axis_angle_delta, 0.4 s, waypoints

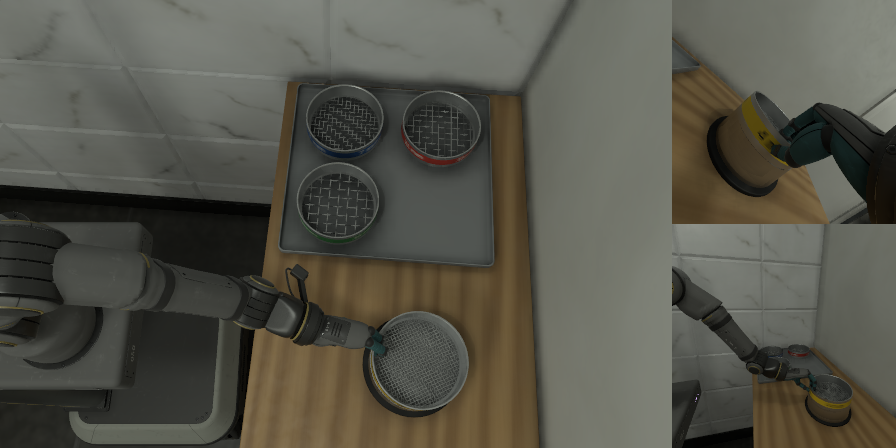R 589 -40 82, 48 -18 -86, 82 -26 51, 0, tips 13 34 103, 17 44 104, 4 46 104. Camera 531 -152 943, 0 35 -94, 100 0 0

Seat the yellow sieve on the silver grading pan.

position: -0.2 0.1 -0.6; rotation: 0.00 0.99 -0.13 0.1; thumb: 0.2 0.7 -0.2; index: 0.0 -0.7 -0.3; middle: 0.0 -0.4 -0.2
